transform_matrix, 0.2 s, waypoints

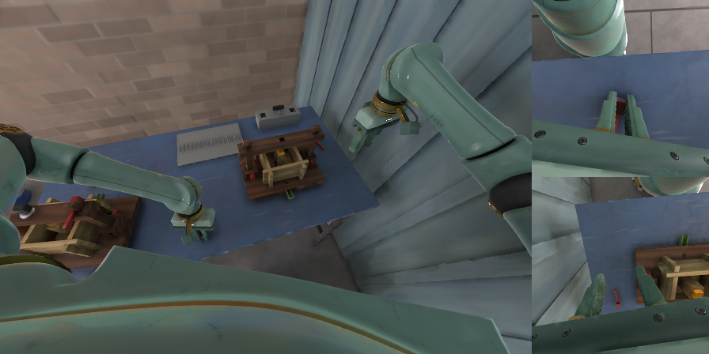R 522 -200 232, 0 0 -100, -57 82 0, 45. L 238 243 17, -24 -4 -97, -16 99 0, 13. Base. Camera 118 12 613, 54 9 -84, 17 -99 0
right matrix: -0.825 -0.566 0.000 0.522 -0.566 0.825 0.002 -0.200 -0.001 0.001 -1.000 0.232; gripper: 0.045
left matrix: -0.957 -0.160 -0.242 0.238 -0.154 0.987 -0.043 0.243 0.246 -0.004 -0.969 0.017; gripper: 0.013
base: 0.000 0.000 0.000

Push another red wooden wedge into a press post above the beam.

right matrix: -0.826 -0.564 -0.001 0.522 -0.564 0.826 0.003 -0.201 0.000 0.003 -1.000 0.232
left matrix: -0.957 -0.159 -0.242 0.238 -0.153 0.987 -0.043 0.243 0.246 -0.004 -0.969 0.019; gripper: 0.000
